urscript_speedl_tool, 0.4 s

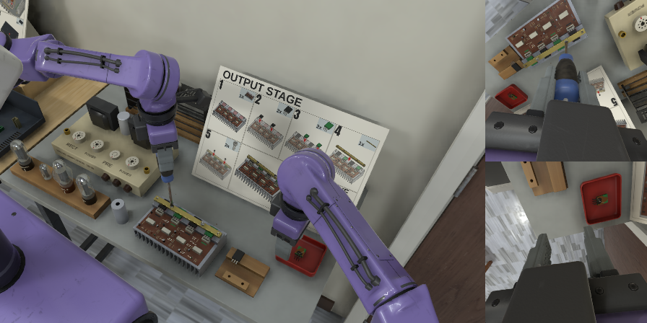R 122 735 422, 0 100 0, 54 0 84, 46. L -131 669 571, -1 100 0, -29 0 96, 29. Base. Camera 1709, 3 76 65, 100 -4 0

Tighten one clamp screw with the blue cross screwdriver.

speedl(in_tool([0.000, 0.000, 0.000, 0.00, 0.00, 0.00]), a=5) # right
rq_move(130) # right
speedl(in_tool([-0.001, 0.001, 0.003, -0.01, -0.01, 1.68]), a=5) # left
rq_move(255) # left
set_base([0.000, 0.000, 0.000])
